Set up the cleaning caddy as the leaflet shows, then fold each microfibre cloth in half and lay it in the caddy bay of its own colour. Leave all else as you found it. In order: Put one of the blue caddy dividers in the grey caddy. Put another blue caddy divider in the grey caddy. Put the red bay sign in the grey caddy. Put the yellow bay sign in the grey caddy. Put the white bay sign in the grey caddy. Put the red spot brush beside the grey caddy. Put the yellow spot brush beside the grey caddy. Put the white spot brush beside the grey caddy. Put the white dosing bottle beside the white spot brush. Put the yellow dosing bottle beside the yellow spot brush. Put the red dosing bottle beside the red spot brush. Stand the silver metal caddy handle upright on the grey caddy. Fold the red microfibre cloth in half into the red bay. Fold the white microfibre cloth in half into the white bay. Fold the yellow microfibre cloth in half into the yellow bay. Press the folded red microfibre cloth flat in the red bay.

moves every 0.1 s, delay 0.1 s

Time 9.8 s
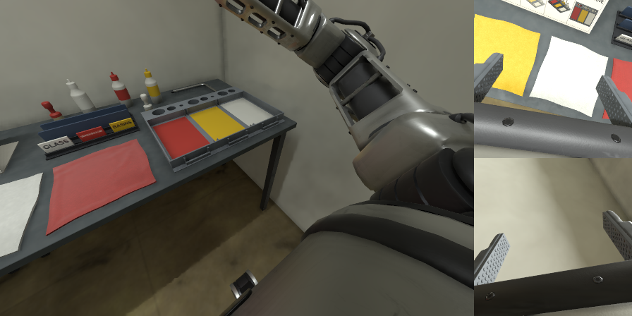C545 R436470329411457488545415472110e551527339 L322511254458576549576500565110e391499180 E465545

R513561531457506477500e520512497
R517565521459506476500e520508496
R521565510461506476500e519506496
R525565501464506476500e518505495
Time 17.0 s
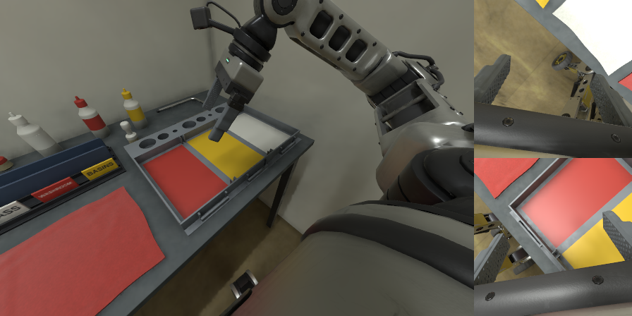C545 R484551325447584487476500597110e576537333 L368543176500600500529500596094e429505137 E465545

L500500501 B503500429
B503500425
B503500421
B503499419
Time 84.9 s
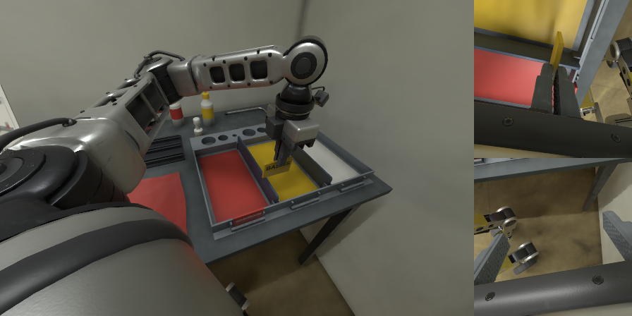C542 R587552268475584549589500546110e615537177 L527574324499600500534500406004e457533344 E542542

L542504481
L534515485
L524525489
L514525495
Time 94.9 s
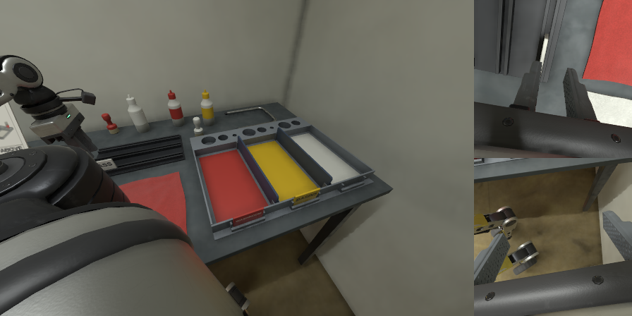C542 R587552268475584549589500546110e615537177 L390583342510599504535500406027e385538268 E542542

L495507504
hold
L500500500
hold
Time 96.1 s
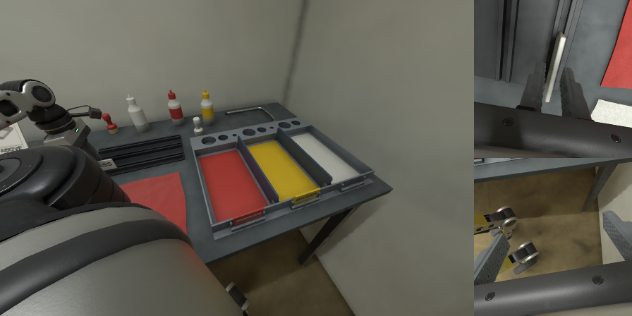C542 R587552268475584549589500546110e615537177 L387593344510599504535500406019e385540270 E542542

L500502499500500500500
hold
hold
L500500500500500500490
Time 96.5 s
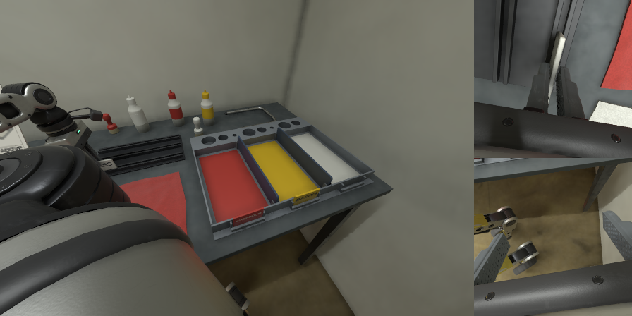C542 R587552268475584549589500546110e615537177 L387595343510599504535500406010e385541269 E542542

hold
hold
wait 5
L500494500
L500489500
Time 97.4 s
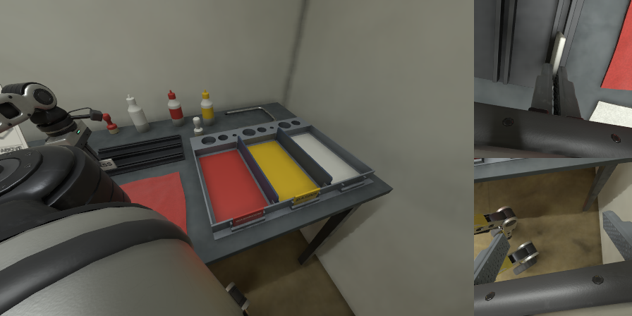C542 R587552268475584549589500546110e615537177 L387595343510599504535500406004e385541269 E542542

L500487500
L500487500e500500501
L502482500
L504476499
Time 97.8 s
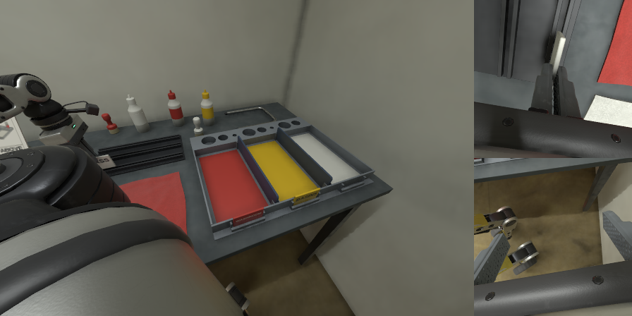C542 R587552268475584549589500546110e615537177 L387590343510599504535500406004e385539269 E542542

L507468498
L511464498
L525475497
L539490496
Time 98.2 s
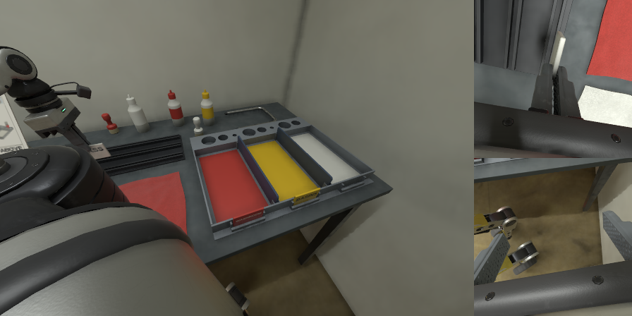C542 R587552268475584549589500546110e615537177 L389579343510599504535500406004e385536270 E542542

L547497497e500502506
L550499498e500503511
L554500499e501501515
L555500499e501499520
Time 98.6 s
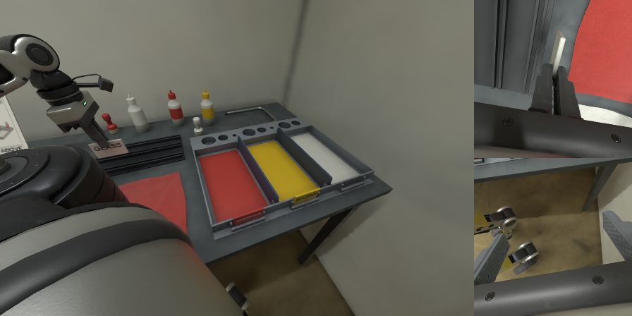C542 R587552268475584549589500546110e615537177 L406574342509599504535500406004e385536272 E542542

L553499498e502498524
L551498497e504498526
L550498496e506498529
L550498495e508498532
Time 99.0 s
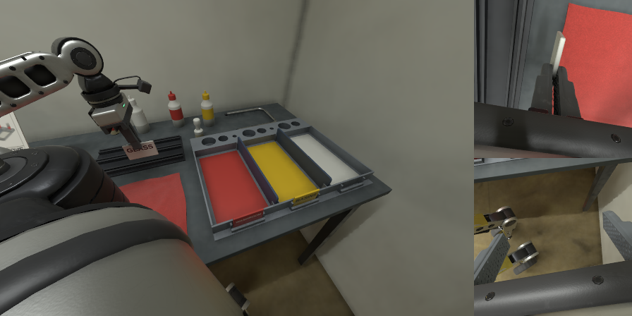C542 R587553268475584549589500546110e615538177 L432575341509599504535500406004e386536282 E542542

L552499495e511498538
L554499497
L555500498
L555501496
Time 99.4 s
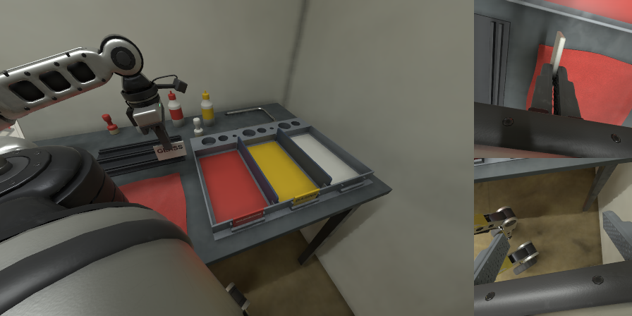C542 R587552268475584549589500546110e615537177 L451574339510599504535500406004e391535298 E542542

L554500495
L552500495
L551499496
L551499497
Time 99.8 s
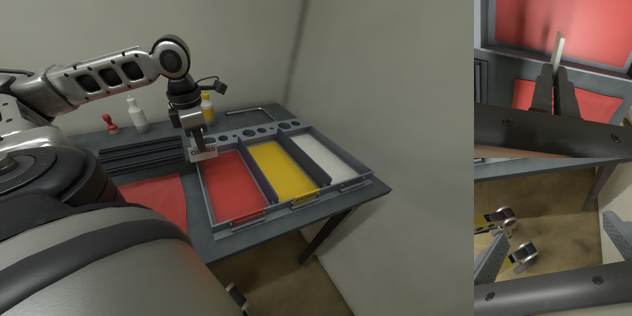C542 R587553267475584549589500546110e615537177 L477574338509599504535500406004e404535319 E542542

L551499497
L550499497
L550500497
Re501500500 L550501497e550499521
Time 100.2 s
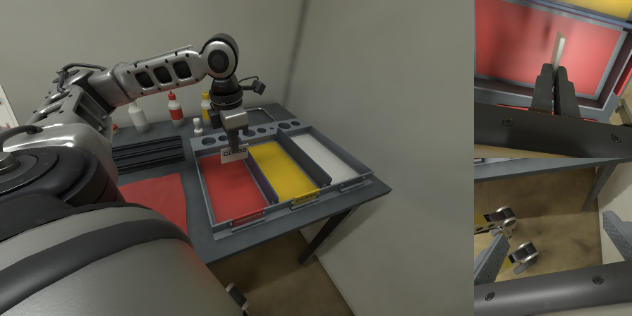C542 R587553267475584549589500546110e615537177 L499574336510599503535500406004e424536336 E542542

L551501497
L553500497
L553500496
L552499495
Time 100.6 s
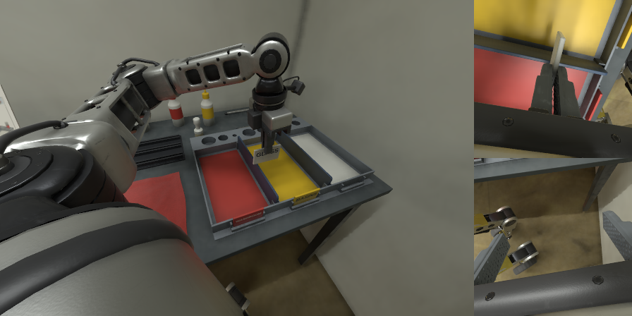C542 R587552268475584549589500546110e615537177 L522573335509600503535500406004e447536343 E542542

L551499495
L551499496
L552500496
L553500496
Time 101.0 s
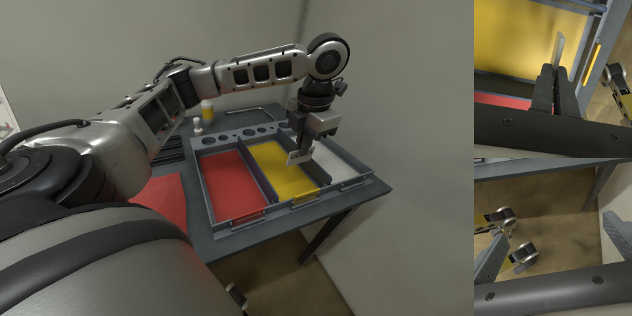C542 R587552268475584549589500546110e615537177 L544573333509600503535500406004e470535344 E542542

L553500497e547493485
L552500498
L553500497
L551503496
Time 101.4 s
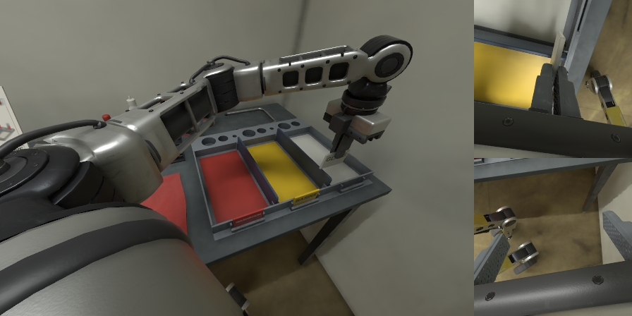C542 R587553268475584549589500546110e615537177 L564574332509600503535500406004e491534337 E542542

L542514497
L530526498
L517528500
L508521501
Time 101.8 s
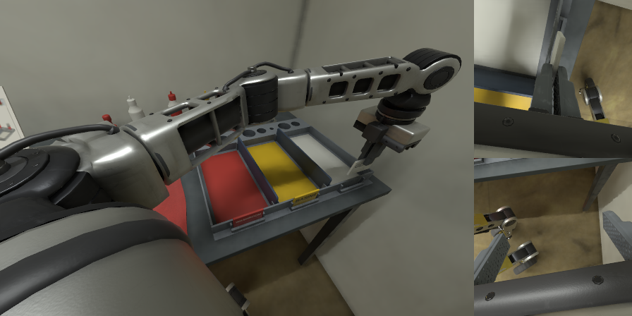C542 R587553268475584549589500546110e615537177 L583578330509600504535500406004e508535327 E542542

L503511501
hold
L499501500
hold
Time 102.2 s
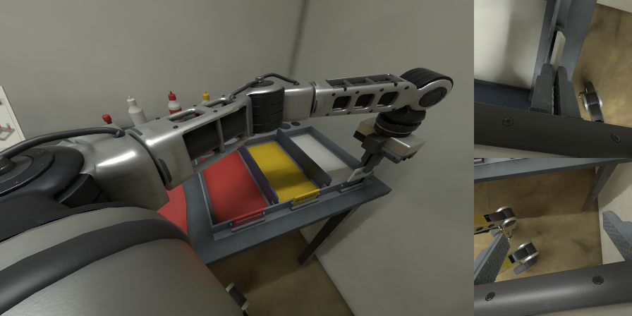C542 R587553268475584549589500546110e615537177 L587585330510599504535500406004e510538325 E542542

hold
L500500501
L499501501
L497501500
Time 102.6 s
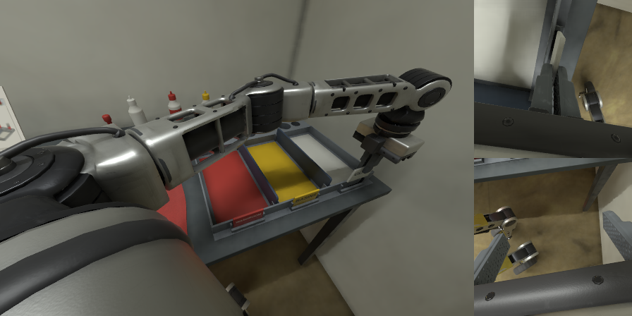C542 R587553268475584549589500546110e615537177 L587586331510599504535500406004e509538325 E542542

L497502501
L498503501
L499505500
L499505500
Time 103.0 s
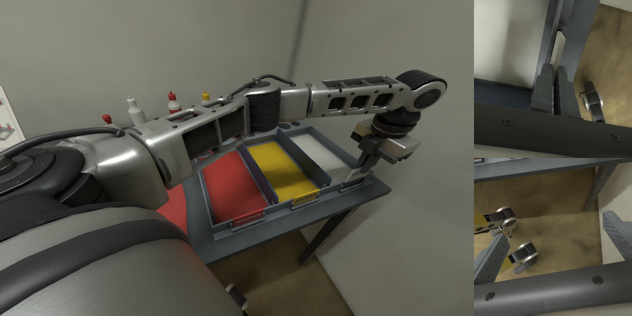C542 R587553267475584549589500546110e615537177 L586586331510599504535500406004e508539326 E542542

L499505500
L499505500
L499506500
L499505500
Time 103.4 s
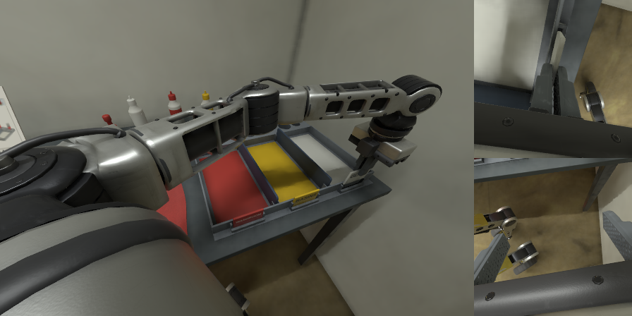C542 R587553267475584549589500546110e615537177 L585589331510599504535500406004e508540326 E542542

L500500500
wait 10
L500501500
L500503500
L500504500
L500500500
hold
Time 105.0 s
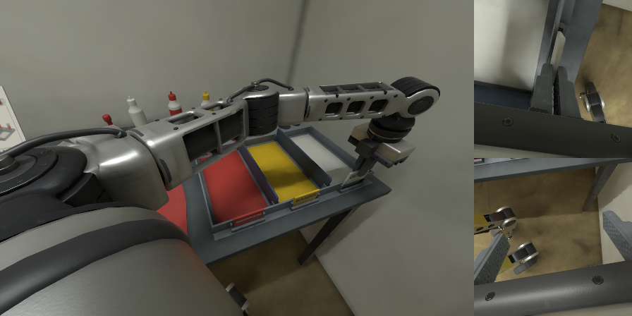C542 R587553268475584549589500546110e615537177 L585589331510599504535500406004e508540327 E542542

hold
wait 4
L500499500
L500498500
L501497500
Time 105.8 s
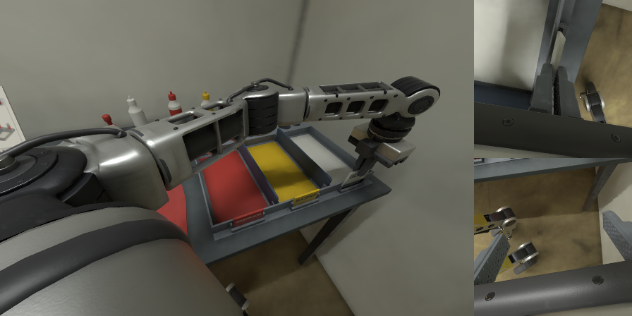C542 R587553268475584549589500546110e615537177 L585589331510599504535500406004e508540327 E542542

hold
hold
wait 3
L501500501
hold
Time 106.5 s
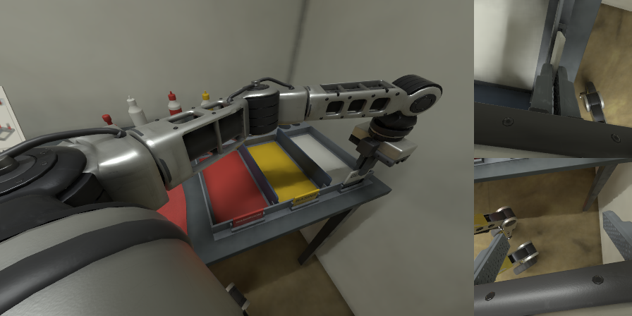C542 R587553268475584549589500546110e615537177 L585588331510599504535500406004e508540326 E542542

L502501500
L502502500
L501504500
L500504500
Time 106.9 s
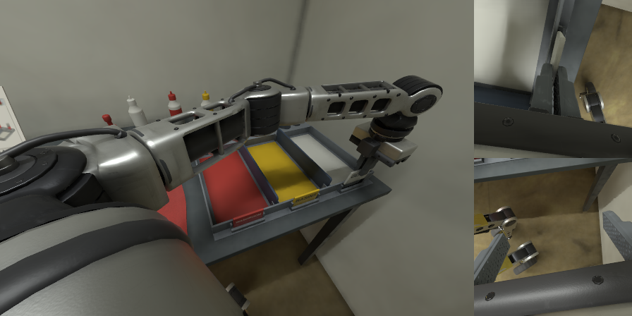C542 R587553268475584549589500546110e615537177 L586589331510599504535500406004e509540326 E542542

L500505500
L500507500
L500500500
hold
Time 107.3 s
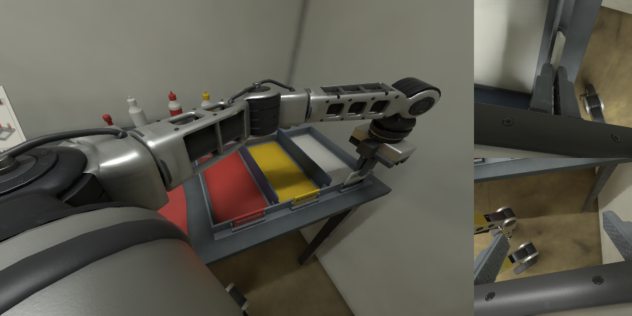C542 R587553268475584549589500546110e615537177 L587589331511599504535500406004e509540326 E542542

hold
hold
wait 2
L499499499
L499497499
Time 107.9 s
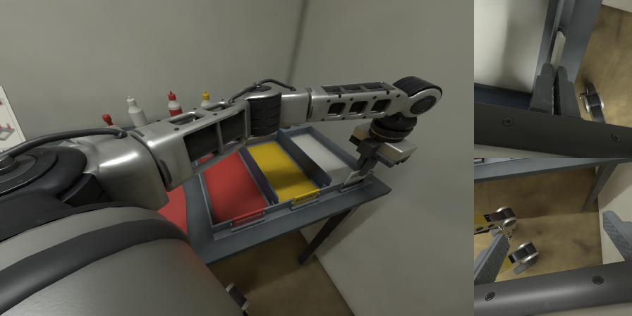C542 R587553267475584549589500546110e615537177 L586589331510599504535500406004e509540326 E542542

L499496500
L499497500
L499498500
hold
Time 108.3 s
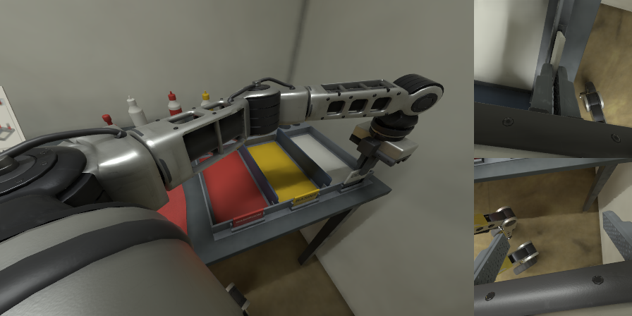C542 R587553268475584549589500546110e615537177 L586588331510599504535500406004e509540326 E542542

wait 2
L500501500
L500504500
L500505500
L500504500
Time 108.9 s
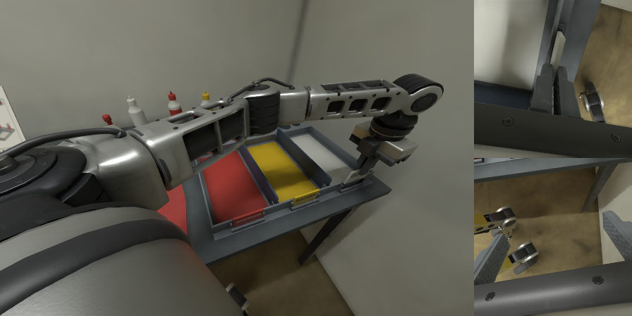C542 R587553268475584549589500546110e615537177 L586588331510599504535500406004e508540326 E542542

L500504500
L499505500
L499506500
L500505500
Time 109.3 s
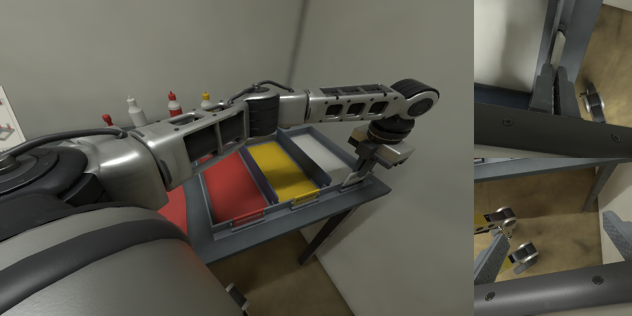C542 R587553268475584549589500546110e615537177 L586590331510599504535500406004e508541326 E542542

L500504500
L500504500
L500505500
L500506500
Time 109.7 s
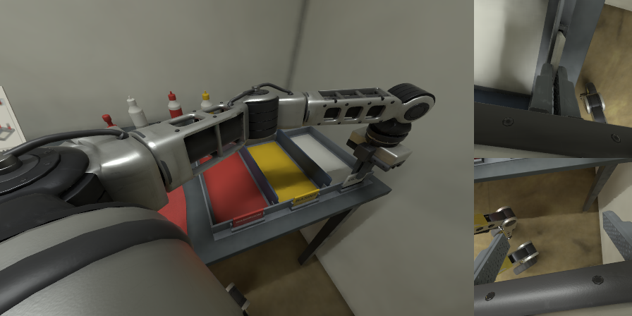C542 R587553268475584549589500546110e615537177 L585592331510599504535500406004e508542326 E542542

L500505500
L499504500
L499504501
L499504501
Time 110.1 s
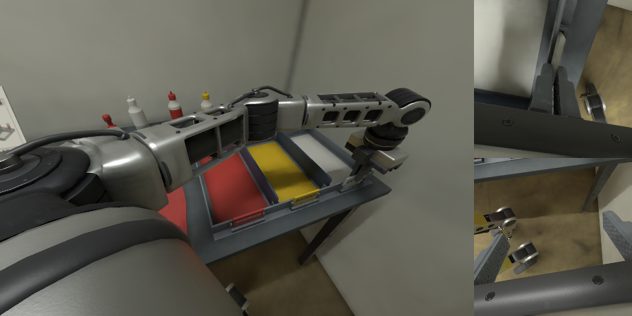C542 R587553267475584549589500546110e615537177 L585594331510599504535500406004e508543326 E542542

L499504500
L500505500
L500506500
L500506500
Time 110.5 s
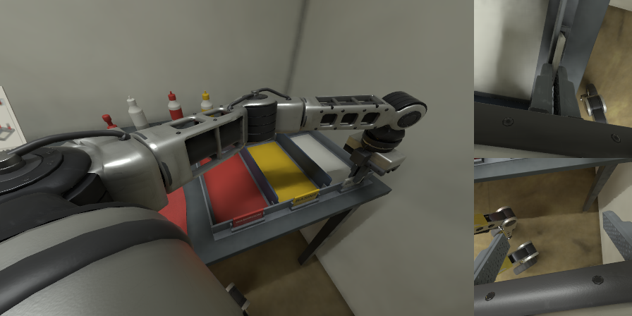C542 R587553268475584549589500546110e615537177 L585596331510599504535500406004e508544326 E542542

L500500500
hold
hold
hold
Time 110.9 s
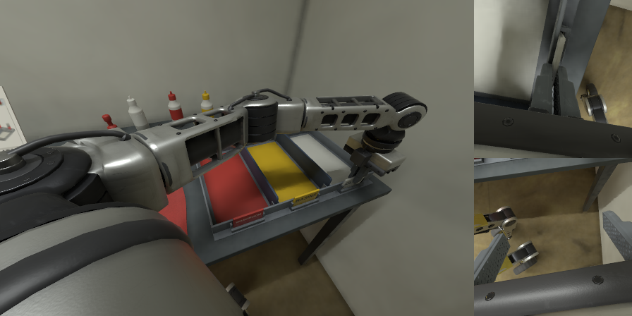C542 R587553268475584549589500546110e615537177 L585596331510599504535500406004e508544326 E542542

hold
hold
L499500500500500500520
hold
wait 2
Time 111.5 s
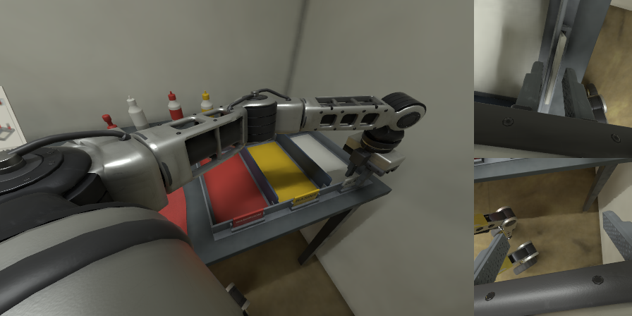C542 R587553268475584549589500546110e615537177 L585596331510599504535500406024e508544326 E542542

L501499500
L501498500
L500497499
L500498500
hold
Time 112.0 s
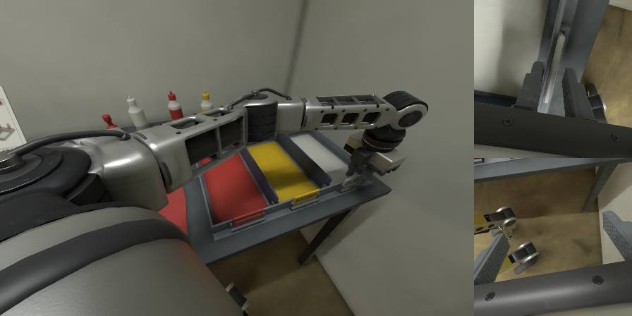C542 R587553268475584549589500546110e615537177 L585595331510599504535500406024e508544326 E542542

hold
hold
L500489500
L499476499
L496464499
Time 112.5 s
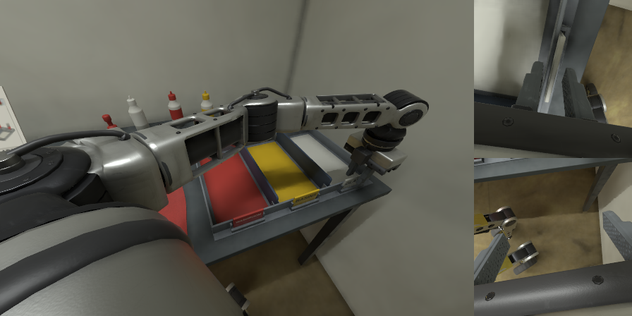C542 R587553267475584549589500546110e615537177 L585594331510599504535500406024e508543326 E542542

L490460500500500500505
L479467504501496500500
L467480507502491499500
L456491511503489499500e458498527
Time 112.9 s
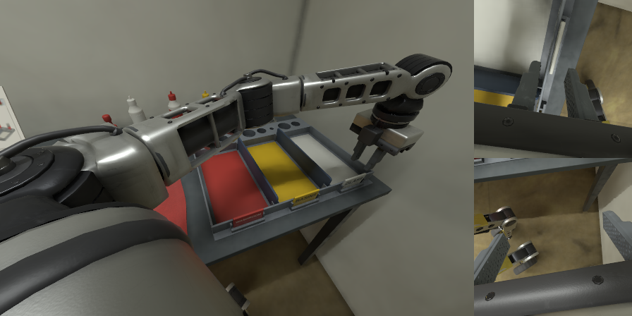C542 R587553268475584549589500546110e615537177 L581579331510599505537501407029e504537330 E542542

L449497514503488499500e452500526
L447498514503487499500e451501522
L448498513503487499505
L449497514503488499500
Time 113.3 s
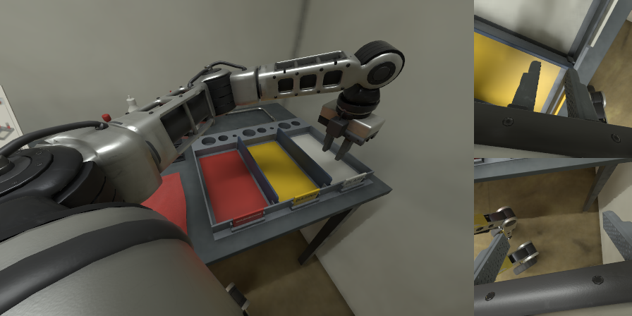C542 R587552267475584549589500546110e615537177 L560575336511599512553504415029e484536340 E542542

L448499515503488499507
L449499514503487499500
L449499511503487499503
L449500511503488499500
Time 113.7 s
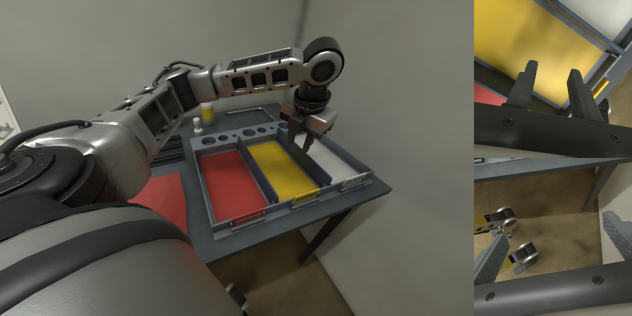C542 R587552268475584549589500546110e615537177 L538574342511598519567506426036e463537344 E542542

L448501512503488499500
L448500511503487499500e450497491
L449499510503487499505
L449499511503488499500
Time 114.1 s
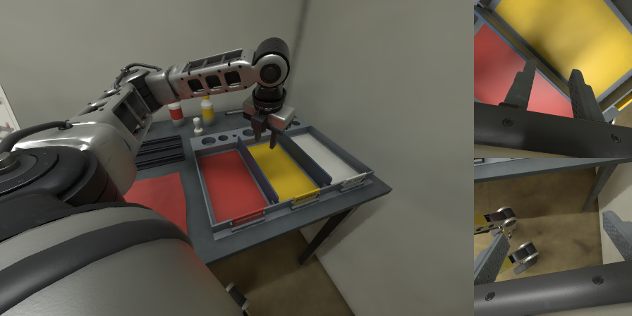C542 R587553267475584549589500546110e615537177 L516574346509596525580508440039e442538342 E542542

L448501513503488499500
L447499514503488499500
L446497513503487499505
L446497511503487499500
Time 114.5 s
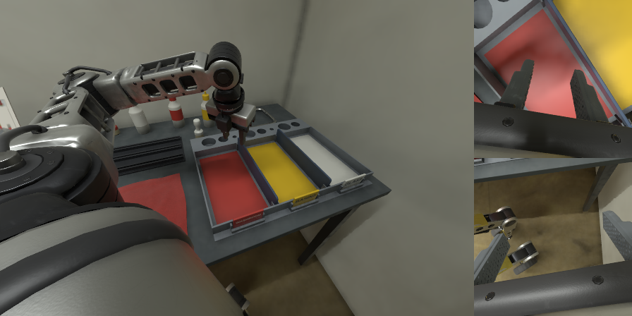C542 R587554267475584549589500546110e615537176 L494575351506595531590508456044e420537333 E542542

L447498510503488498500
L448498510503488499500e462497460
L449498511503488499505e468499460
L448498512503488499500e472499459
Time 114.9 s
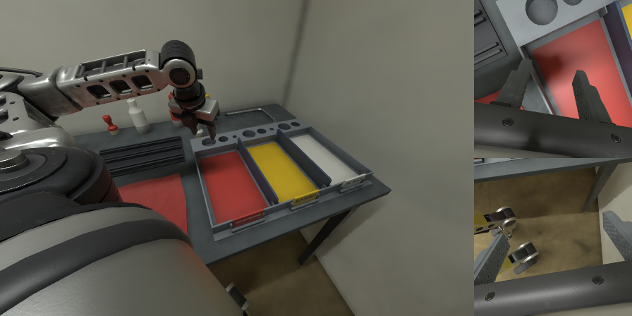C542 R587553268475584549589500546110e615537177 L471573356502593537596508474049e401534316 E542542

L447498512504487499500
L447499510504487499500
L448500510503488499505
L449500511503488498500e488501466
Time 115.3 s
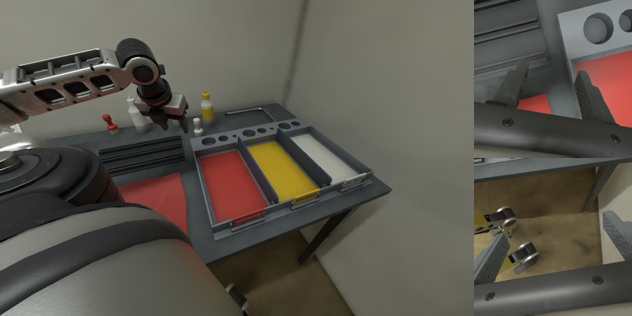C542 R587553268475584549589500546110e615537177 L448572361497591541600507493054e391533298 E542542

L448500512504487498500
L447500512504487499500
L447500512503488499505
L448499513503488499500e497503483
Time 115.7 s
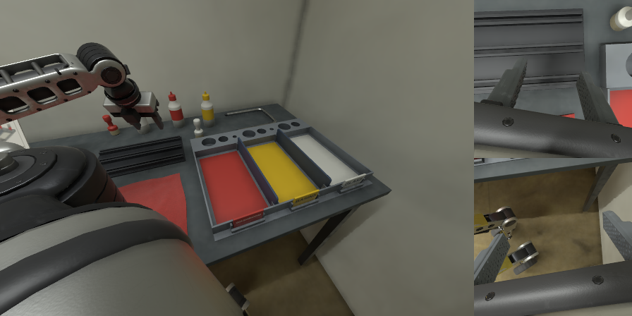C542 R587553268475584549589500546110e615537177 L426573365491589545599504512059e386533284 E542542

L448500513504488499500e498505487
L450502515504488499500e499504493
L451505518504489499500e500502499
L454509521504491501500e501502506
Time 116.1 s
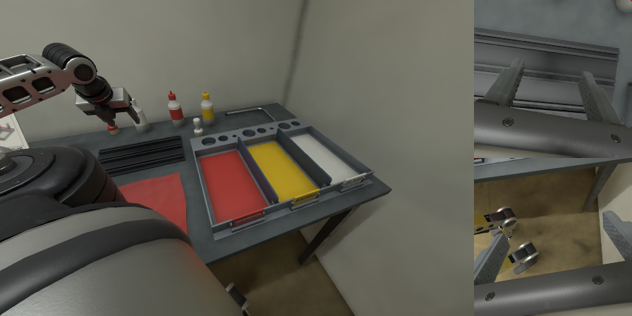C542 R587553268475584549589500546110e615537177 L403573371485587547596501529064e385534279 E542542

L458511524504492502505e501503511
L459514528504493502500
L459517531504493502497
L458518531504493502500
